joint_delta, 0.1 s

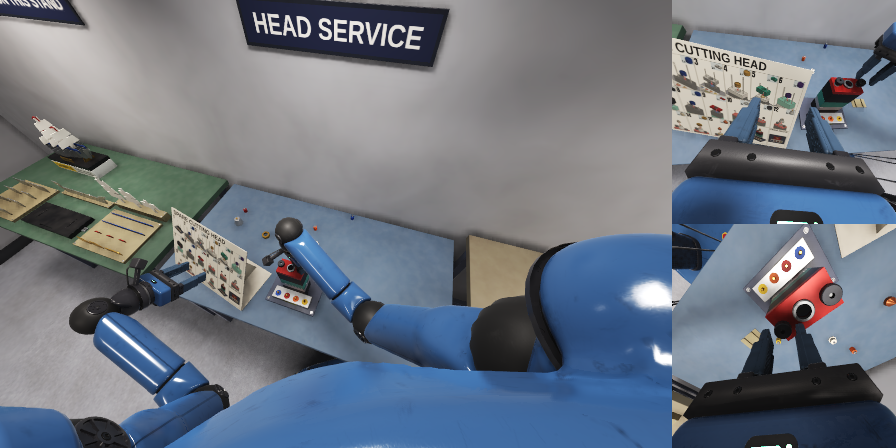R joints -31 19 91 0 -110 93, 478 24 1011, 0 0 -100, 88 48 0, 33. L joints 42 5 110 56 -99 113, 491 341 1101, 61 -55 -57, -67 -74 0, 64. Torso joints 828. Base. Camera 102 -17 1745, 58 -14 -80, -24 -97 0

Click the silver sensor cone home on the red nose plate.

R543535487501478442500 L498501499499501501500 B500500500
